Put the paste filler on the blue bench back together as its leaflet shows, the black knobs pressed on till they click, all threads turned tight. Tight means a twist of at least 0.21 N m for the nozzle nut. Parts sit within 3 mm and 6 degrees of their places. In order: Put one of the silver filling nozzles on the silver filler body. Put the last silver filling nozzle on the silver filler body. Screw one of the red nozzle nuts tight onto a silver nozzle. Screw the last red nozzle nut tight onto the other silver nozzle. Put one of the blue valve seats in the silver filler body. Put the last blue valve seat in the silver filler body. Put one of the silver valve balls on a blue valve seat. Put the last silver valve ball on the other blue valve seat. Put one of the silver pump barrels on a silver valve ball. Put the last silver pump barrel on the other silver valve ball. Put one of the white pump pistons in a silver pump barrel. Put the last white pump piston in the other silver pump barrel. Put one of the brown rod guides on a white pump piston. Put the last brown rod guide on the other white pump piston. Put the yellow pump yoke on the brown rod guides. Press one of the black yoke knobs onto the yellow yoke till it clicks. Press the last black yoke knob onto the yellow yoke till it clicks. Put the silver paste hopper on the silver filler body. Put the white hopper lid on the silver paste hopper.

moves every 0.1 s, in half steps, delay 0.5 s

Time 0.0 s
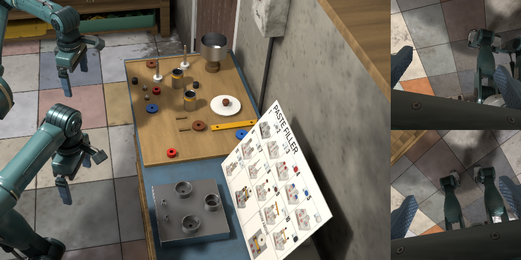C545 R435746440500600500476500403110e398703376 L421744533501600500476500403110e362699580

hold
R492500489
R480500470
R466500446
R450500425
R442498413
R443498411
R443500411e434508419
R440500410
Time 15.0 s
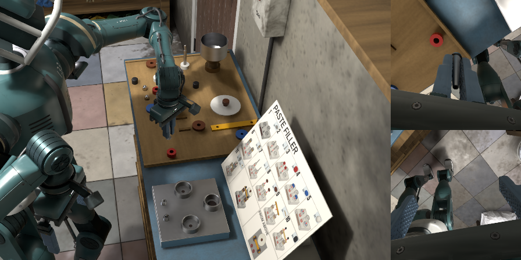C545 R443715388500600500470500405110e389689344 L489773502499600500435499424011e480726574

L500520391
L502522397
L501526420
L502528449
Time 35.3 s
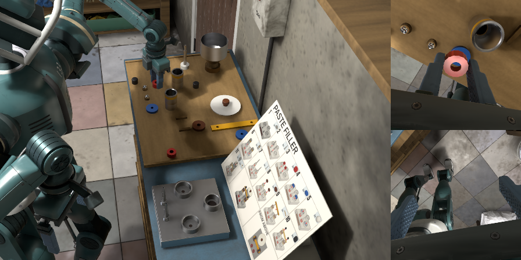C545 R443715388500600500470500405110e389689344 L478783576501600500554500416031e418695606

L510490391500496500500
L510490391500496500500
L512490390
L512490390500496500500e613532438
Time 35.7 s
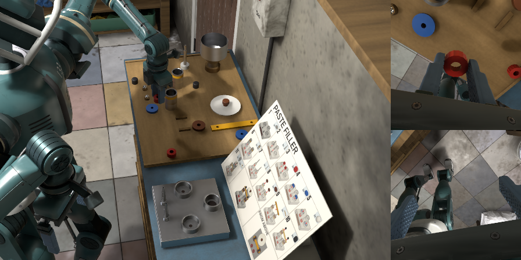C545 R443715388500600500470500405110e389689344 L480781553501600500556500417031e433700606

L510490391
L510490391499496498500
L510492391
L512490390500496500500
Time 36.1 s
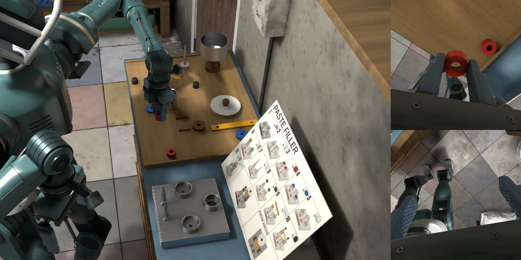C545 R443715388500600500470500405110e389689344 L482778529500600501558500418031e456709598

L512490390500496500500
L510490391499496498500e561508394
L510490391499496498500
L509490390
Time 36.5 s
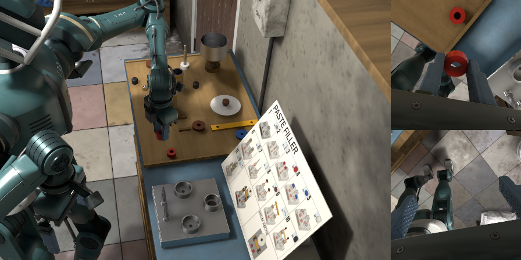C545 R443715388500600500470500405110e389689344 L484776506501600500560500420031e478715580

L511490389500498500500
L512494390499496498500
L511502393
L507514411497498500500
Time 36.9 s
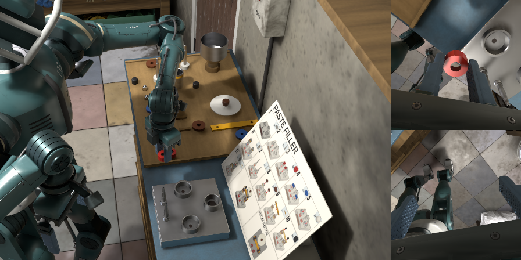C545 R443715388500600500470500405110e389689344 L487774482500600501563500422031e492717557

L505530442e498510447
L504532472499498498500
hold
L500504500
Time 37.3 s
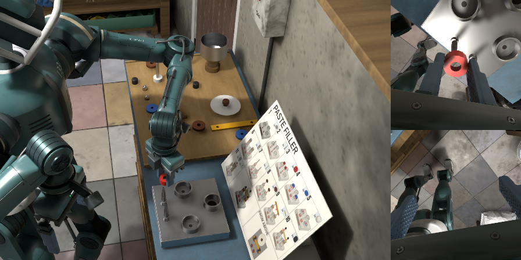C545 R443715388500600500470500405110e389689344 L488773459500600501565501424031e497719533

hold
hold
L500508500
L497518500
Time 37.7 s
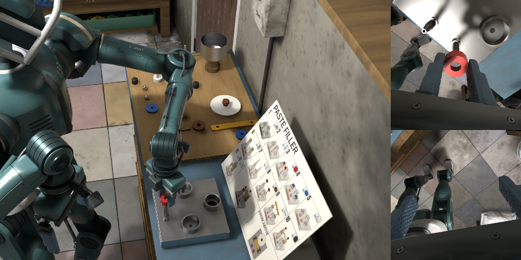C545 R443715388500600500470500405110e389689344 L489778450500600500566500425031e496721525

L496528498
L497532500
L500532500
L500532500
L500532500
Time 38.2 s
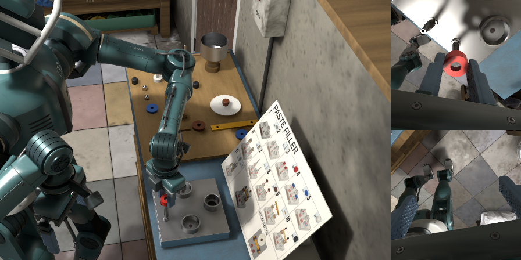C545 R443715388500600500470500405110e389689344 L489779450501600500566500425031e496722525

L500532500
L500530500
L500528500
L500522500
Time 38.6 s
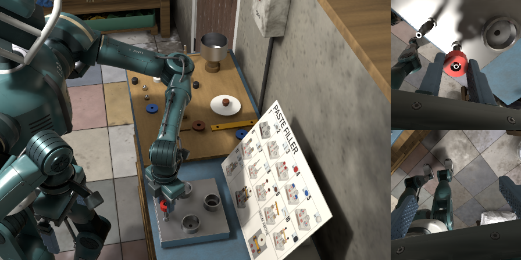C545 R443715388500600500470500405110e389689344 L489786450501600500566500425031e495726525

L500516500
L500510500
hold
hold
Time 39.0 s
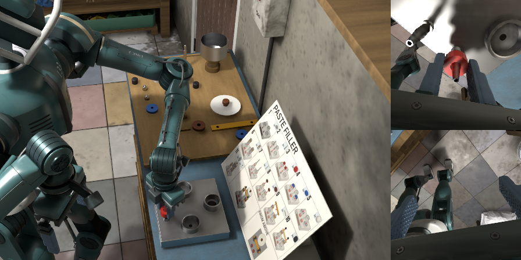C545 R443715388500600500470500405110e389689344 L489792450500600500566500425031e494729525

hold
L498500501500508500500
L498502501501540502500
L498504501501574502500
